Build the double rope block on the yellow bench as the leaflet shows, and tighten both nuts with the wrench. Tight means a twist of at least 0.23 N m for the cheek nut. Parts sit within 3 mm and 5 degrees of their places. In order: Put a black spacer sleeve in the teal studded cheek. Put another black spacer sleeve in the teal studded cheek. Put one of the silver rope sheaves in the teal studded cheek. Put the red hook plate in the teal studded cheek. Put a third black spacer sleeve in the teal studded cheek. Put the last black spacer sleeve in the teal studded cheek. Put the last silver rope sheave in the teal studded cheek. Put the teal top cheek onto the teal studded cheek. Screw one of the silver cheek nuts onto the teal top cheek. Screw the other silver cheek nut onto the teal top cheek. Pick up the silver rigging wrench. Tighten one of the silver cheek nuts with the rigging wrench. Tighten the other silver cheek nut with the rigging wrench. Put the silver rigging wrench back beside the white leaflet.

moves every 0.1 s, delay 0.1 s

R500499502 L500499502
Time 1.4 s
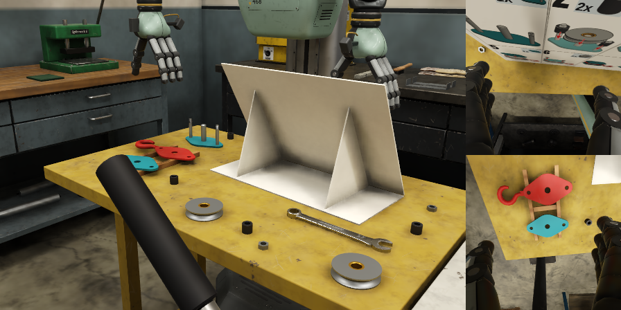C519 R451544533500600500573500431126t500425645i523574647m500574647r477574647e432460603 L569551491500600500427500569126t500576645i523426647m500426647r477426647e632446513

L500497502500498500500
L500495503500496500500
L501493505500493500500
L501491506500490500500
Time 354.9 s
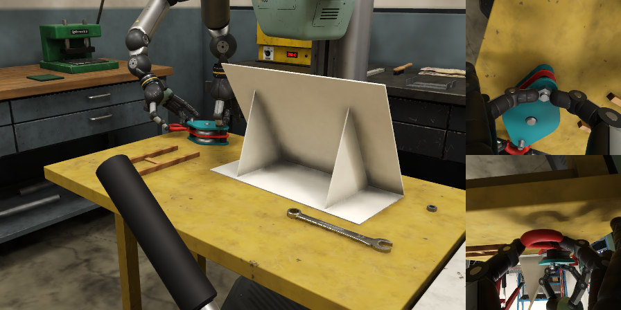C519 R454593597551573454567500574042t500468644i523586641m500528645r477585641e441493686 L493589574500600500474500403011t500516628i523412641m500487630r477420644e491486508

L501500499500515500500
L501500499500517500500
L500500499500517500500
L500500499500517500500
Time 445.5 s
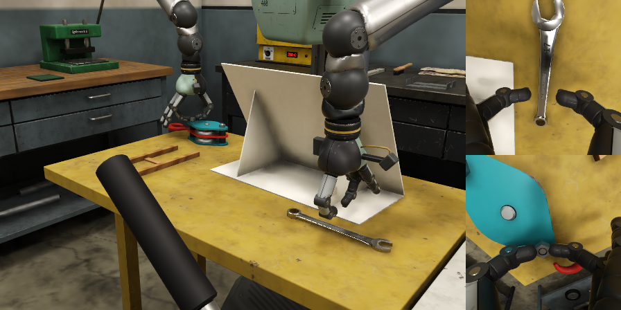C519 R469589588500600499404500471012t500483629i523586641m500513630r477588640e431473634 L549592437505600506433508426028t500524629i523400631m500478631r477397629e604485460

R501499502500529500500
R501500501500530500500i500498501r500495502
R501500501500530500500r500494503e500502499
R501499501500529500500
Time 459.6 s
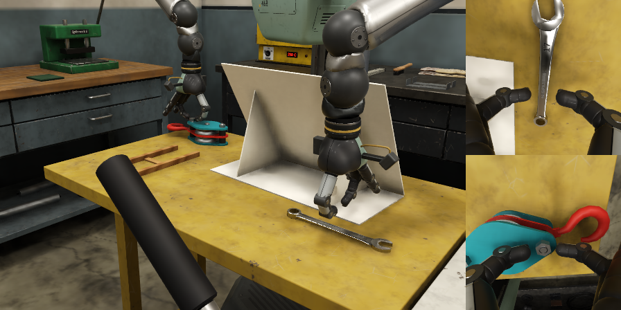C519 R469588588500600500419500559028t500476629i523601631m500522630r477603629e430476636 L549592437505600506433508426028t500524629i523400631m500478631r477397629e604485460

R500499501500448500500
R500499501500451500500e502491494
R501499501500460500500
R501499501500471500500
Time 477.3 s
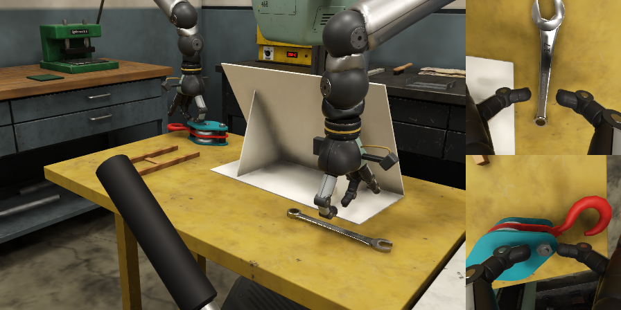C519 R469589588500600500432500574028t500476629i523600632m500522630r477599632e430478637 L549592437505600506433508426028t500524629i523400631m500478631r477397629e604485460

R500499502500449500500
R500499501499449500500
R500500501500450500500e502492494
R500500502500459501500
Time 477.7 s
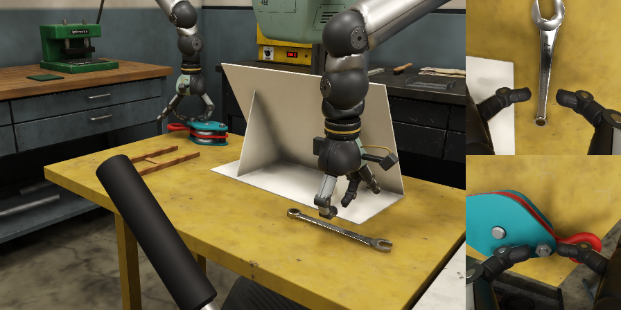C519 R469589587500600499400500505028t500476629i523600632m500522630r477599632e431475635 L549592437505600506433508426028t500524629i523400631m500478631r477397629e603485460

R501499502500471500500
R501499502500485500500
R500500502500495500500
hold
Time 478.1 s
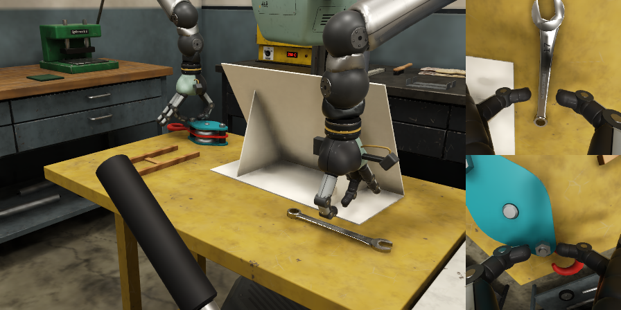C519 R469589588500600500408500460028t500476629i523600632m500522630r477599632e431473634 L549592437505600506433508426028t500524629i523400631m500478631r477397629e604486460

R501499501
hold
hold
R500500501
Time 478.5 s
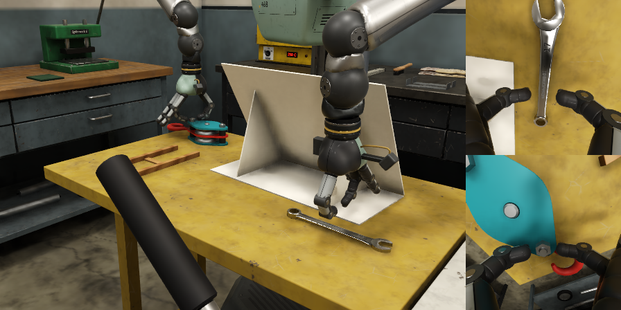C519 R469589588500600500409500459028t500476629i523600632m500522630r477599632e431473634 L549592437505600506433508426028t500524629i523400631m500478631r477397629e604486460

R500500501500499500500t500503500i500503497m500497500r500503497
Rt500505500m500495500
hold
Rm500495500
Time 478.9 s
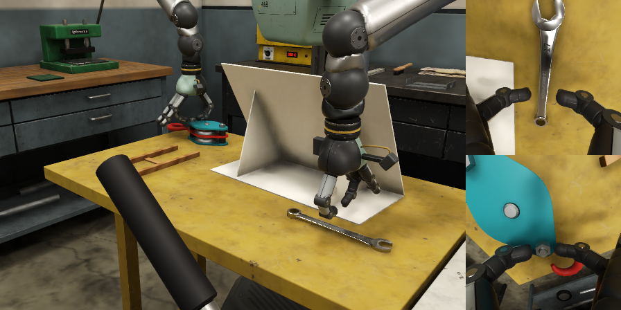C519 R469589588500600500409500459023t500479629i523599632m500519630r477599633e431473633 L549592437505600506433508426028t500524629i523400631m500478631r477397629e604486460

Rt500503500m500495500
Rm500495500
Rt500503500m500495500r500504496
Rt500503500m500501500
Rt500499500m500499500
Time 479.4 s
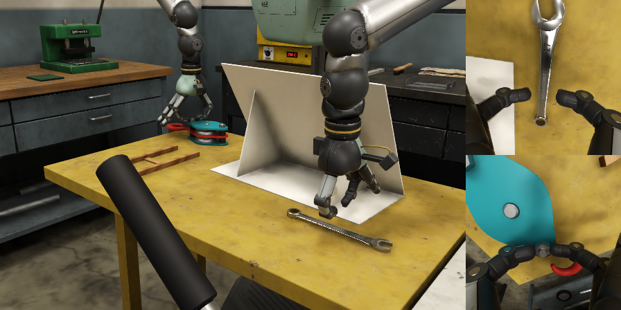C519 R469589587500600500409500459014t500482629i523599633m500514631r477598633e431473633 L549592437505600506433508426028t500524629i523400631m500478631r477397629e604486460

Rt500501499i500503497m500496498r500503497
Rt500502498i500499500m500492496r500501500
Rt500503498i500496503m500492496r500497503
Rt500504498i500495504m500492496r500495504
Ri500496503m500493497r500494505
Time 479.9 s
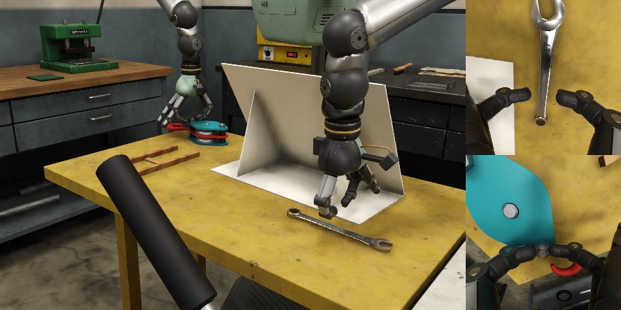C519 R469589587500600500409500459012t500483628i523594637m500513630r477597634e431473633 L549592437506600506433508426028t500524629i523400631m500478631r477397629e604486460

Ri500497502r500493505
hold
hold
R501499501499506500500i500501499r500497502
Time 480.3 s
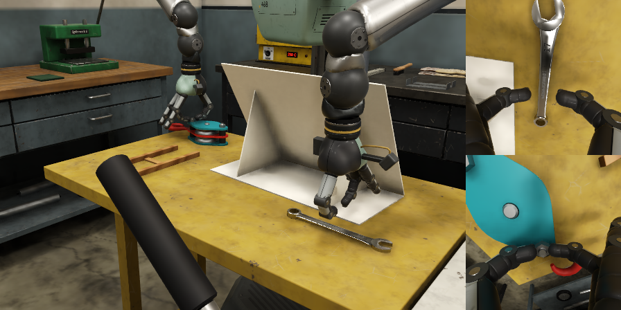C519 R469589587500600500409500459012t500483628i523587641m500513630r477590639e431473633 L549592437505600506433508426028t500524629i523400631m500478631r477397629e604486460

R501499501499514500500
R501499501500521500500
R501499502500526500500
R501500502500528500500
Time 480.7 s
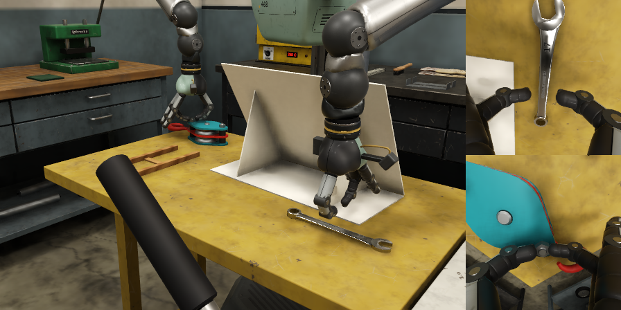C519 R469589588500600500402500482012t500483628i523585643m500513630r477587641e431474634 L549592437505600506433508426028t500524629i523400631m500478631r477397629e604486460

R501500501500529500500e500502499
R501499501500529500500
R501499501500528500500
R501499501500529500500
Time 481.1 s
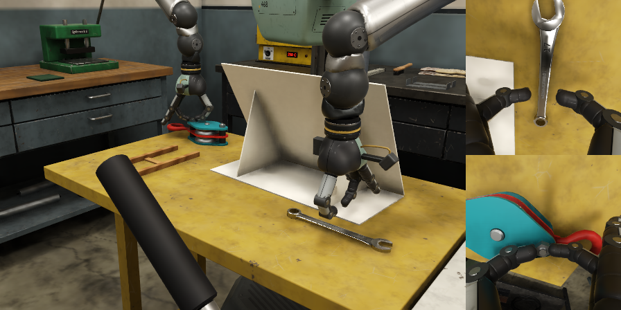C519 R469589588500600500403500526012t500483628i523585643m500513631r477587641e431476635 L549592437505600506433508426028t500524629i523400631m500478631r477397629e604486460

R501499501499529500500m500492496
R501499501499529500500
R501500501500529500500
R501500501500529500500
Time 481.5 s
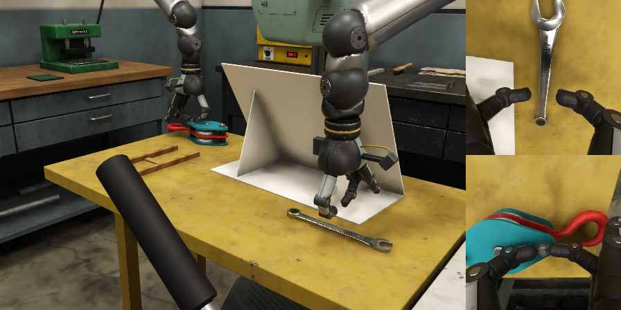C519 R469589588500600499424501565012t500483628i523585643m500513631r477587641e430478637 L549592437505600506433508426028t500524629i523400631m500478631r477397629e604486460

R501499501500528500500e500502499
R501499501500528500500
R502500500500529500500
R502500500500529501500
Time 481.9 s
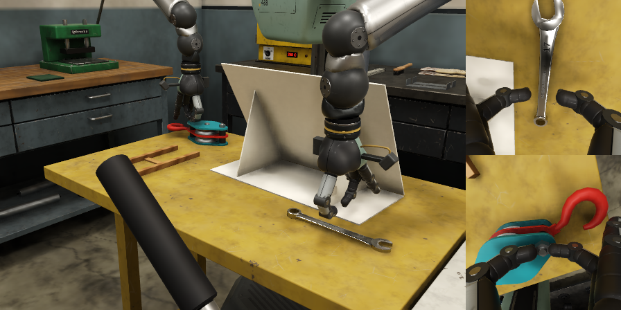C519 R469589588500600499459501591012t500484628i523585643m500513631r477587641e430479638 L549592437505600506433508426028t500524629i523400631m500478631r477397629e604485460

R501500500500528501500
R501500500500523500500
R501500500499517500500
R501500500499508500500
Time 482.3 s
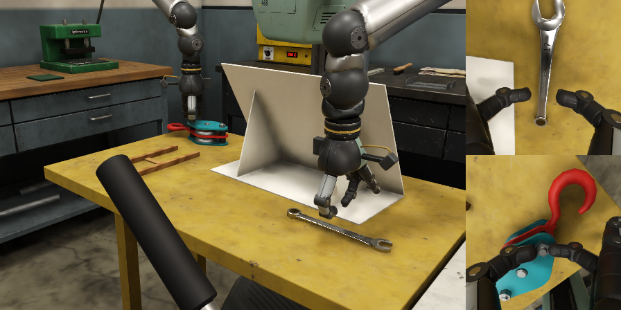C519 R469589588500600500496500600012t500484628i523585643m500513631r477587641e430481638 L549592437505600506433508426028t500524629i523400631m500478631r477397629e604485460

R501500500500502500500
hold
hold
R501499500500508500500e500499497
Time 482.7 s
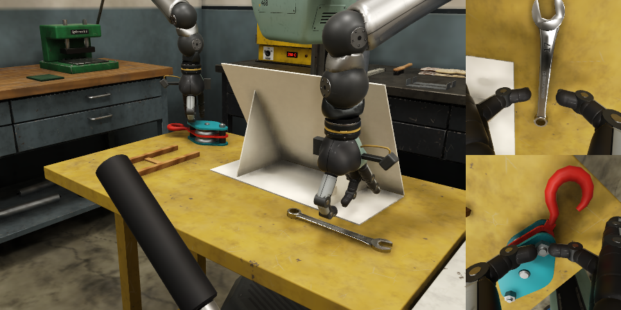C519 R470589588500600500501500600012t500484628i523585643m500513631r477587641e430482639 L549592437505600506433508426028t500524629i523400631m500478631r477397629e604485460

R501499500500517500500
R501500500499520500500
R501500500499519500500
R501500499500515500500
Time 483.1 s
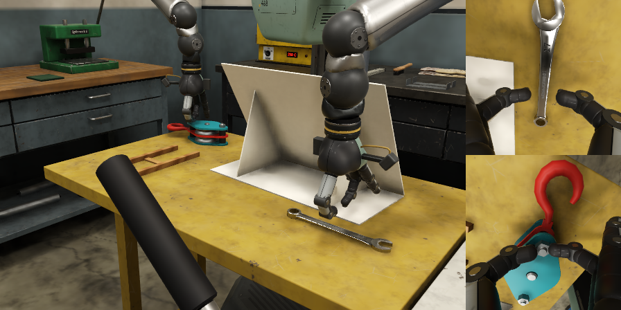C519 R470589588500600499525501597012t500484628i523585643m500513631r477587641e430482639 L549592437505600506433508426028t500524629i523400631m500478631r477397629e604485460

R501500499500511500500
R501500500500506500500
hold
hold
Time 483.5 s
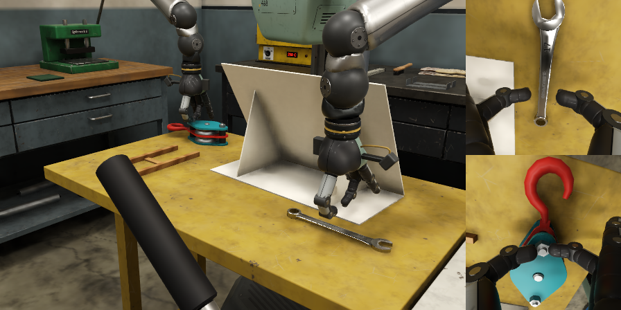C519 R470589588500600500538501592012t500484628i523585643m500513631r477587641e430483640 L549592437505600506433508426028t500524629i523400631m500478631r477397629e604485460

R500500500500508500500
R500500500500517500500
R500500500500519500500e500499498
R500500500500519500500
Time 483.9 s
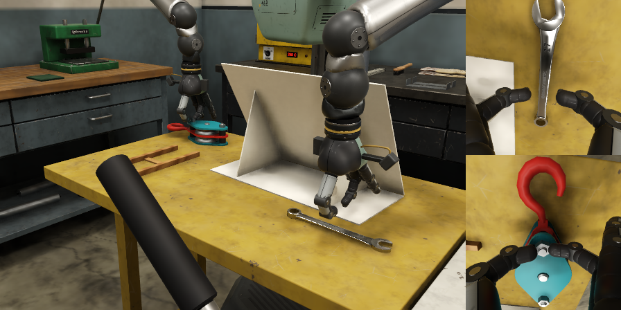C519 R470589588500600500553500585012t500484628i523585643m500513631r477587641e430484640 L549592437505600506433508426028t500524629i523400631m500478631r477397629e604485460

R500500500500515501500
R500500500499511501500t500502500m500491495
R500500500499506500500
hold
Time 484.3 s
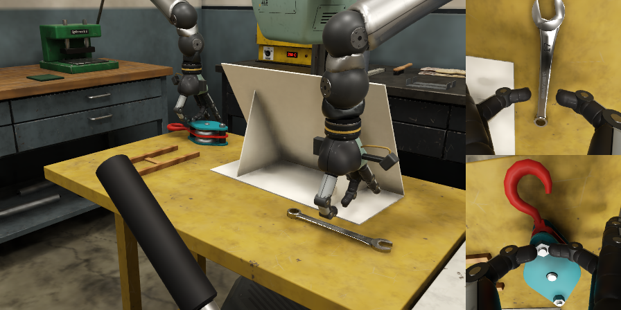C519 R470589588499600499570501572012t500484628i523585643m500513631r477587641e430484640 L549592437505600506433508426028t500524629i523400631m500478631r477397629e603485460

hold
R500500500500508500500
R500500500500517500500
R500500500500519500500
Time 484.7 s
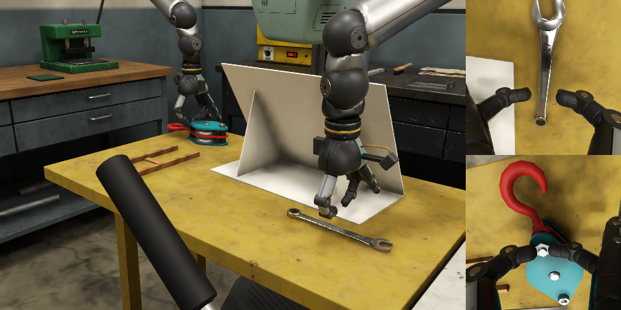C519 R470589588500600499576501565012t500483628i523585643m500513630r477587641e430484640 L549592437505600506433508426028t500524629i523400631m500478631r477397629e603485460

R499500500500519500500
R499500500500516500500
R499500500500511500500
R499500500500506500500
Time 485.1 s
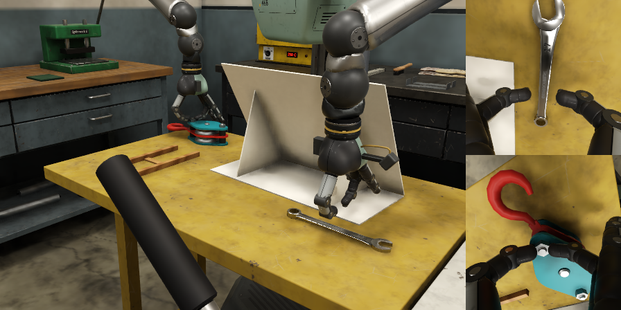C519 R470589588500600500590500543012t500483628i523585643m500513630r477587641e430486641 L549592437505600506433508426028t500524629i523400631m500478631r477397629e603485460

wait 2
Rt500502500i500503498m500493497
Rt500501500i500501499m500498499
Rt500499500i500501500m500501500
hold
R500500501t500498500i500502499
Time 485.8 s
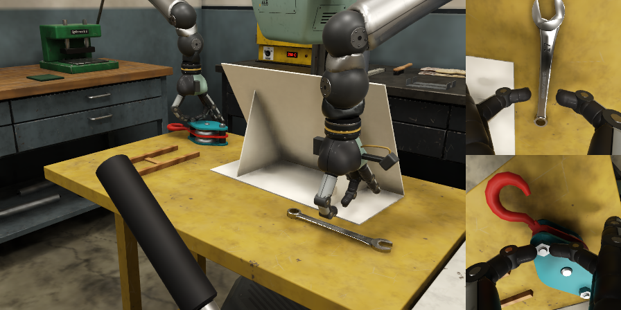C519 R470589588500600500592500540013t500483628i523583644m500515631r477587641e430486641 L549592437505600506433508426028t500524629i523400631m500478631r477397629e603485460

Rt500498500m500500499
Rt500496500i500504498m500503499r500503498
Rt500494500i500508495m500508499r500507495
Ri500507496m500509500r500511492
Rt500497501i500511492m500505501r500511492
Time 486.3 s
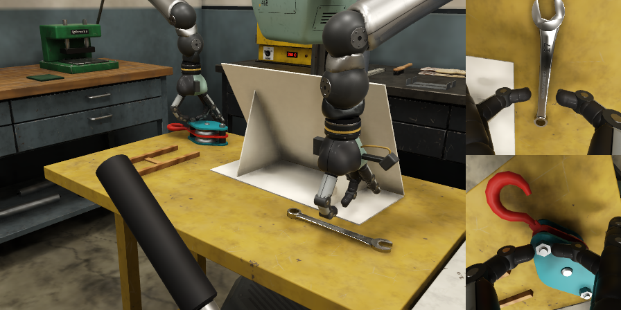C519 R470589588500600500592500540020t500480628i523587642m500518630r477589640e430486641 L549592437505600506433508426028t500524629i523400631m500478631r477397629e604485460

Ri500507495m500501501
Ri500508494m500499500r500505496
R500499501500498501500i500507494
R500499501500489501500r500504497
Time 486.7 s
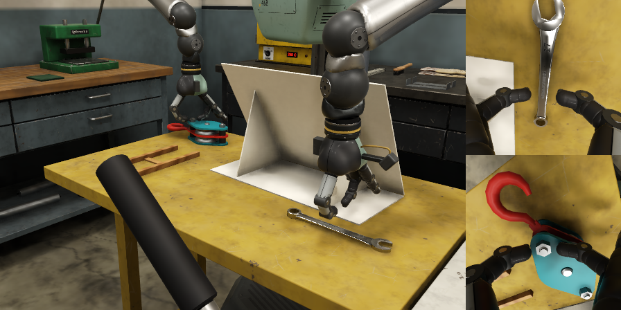C519 R470589588500600500592500540028t500477629i523596635m500523631r477599633e430486641 L549592437505600506433508426028t500524629i523400631m500478631r477397629e604485460

R501499501500478500500
R501500501500464500500i500504496e499494497
R501500502500453500500
R501499501500450500500r500502498
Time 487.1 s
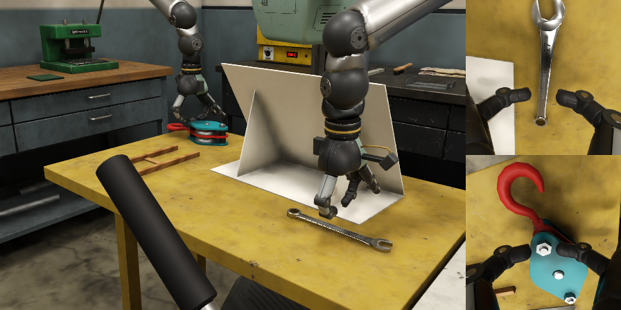C519 R470589588499600500573501568028t500477629i523600632m500522630r477601631e430485640 L549592437505600506433508426028t500524629i523400631m500478631r477397629e604486460

R501499501500449500500e500492496
R500500501500450500500
R500500501500450500500
R500499502500448500500e501492495
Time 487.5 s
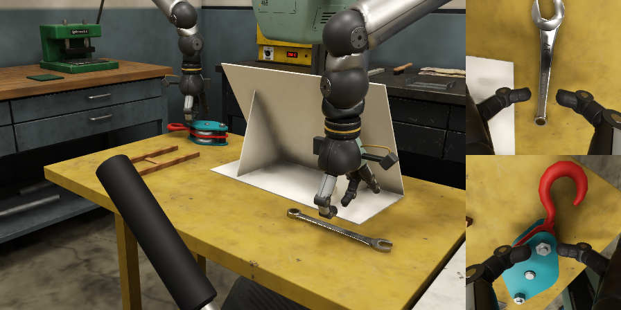C519 R470589588500600500505500600028t500477629i523600632m500522630r477601631e430482638 L549592437505600506433508426028t500524629i523400631m500478631r477397629e603485460

R501498501500448500500
R501499501500449500500
R500500501499450500500
R500500501499449500500e501492496
